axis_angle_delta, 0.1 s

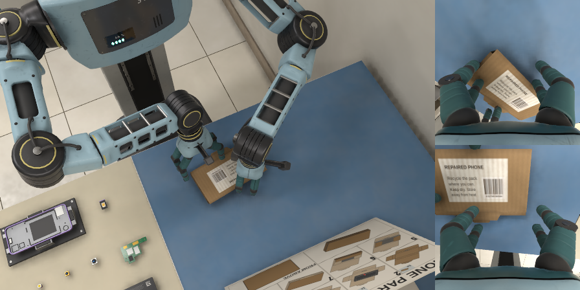R 380 8 848, 18 1 -98, 5 -100 0, 92, tips 18 -54 131, 19 54 131, -19 54 131, -19 -54 132. L 463 111 833, -9 6 -99, 74 -67 -11, 90, tips 19 53 131, 19 -53 131, -19 -52 132, -19 54 131. Base. Camera 777 -121 1868, -37 17 -91, 48 87 -3

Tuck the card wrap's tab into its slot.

right position: 0.5 0.1 -0.4; rotation: -0.03 1.00 0.00 10.5; gripper: 9.3; thumb: 0.0 -0.1 0.0; index: 0.0 0.0 0.0; middle: 0.0 0.0 -0.1; ring: 0.0 0.1 0.0
left position: 0.2 0.0 -0.9; rotation: -0.39 -0.92 0.01 2.1; gripper: 8.9; thumb: 0.0 0.0 0.0; index: 0.0 0.0 0.0; middle: 0.0 2.6 0.1; ring: 0.0 -0.2 0.0
base: 0.0 0.0 0.0
